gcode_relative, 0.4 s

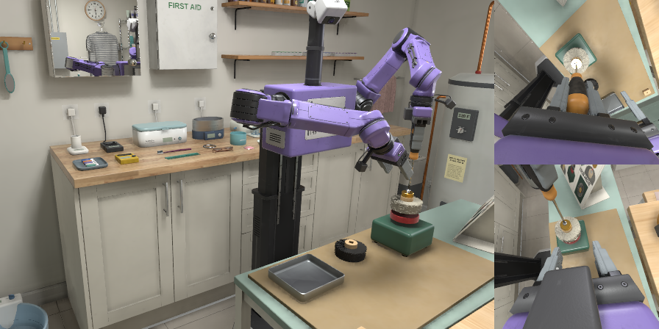R 486 -53 308, 2 71 -71, 100 -2 0, 60. L 454 73 368, 1 0 -100, 66 -75 0, 30. Base. Camera 1137 -1088 657, -77 56 -29, 58 81 2

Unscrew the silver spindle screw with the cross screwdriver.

T2 G91 G1 X-0.8 Y-0.2 Z-0.3 A0.1 B0.0 C-27.6 S21.2
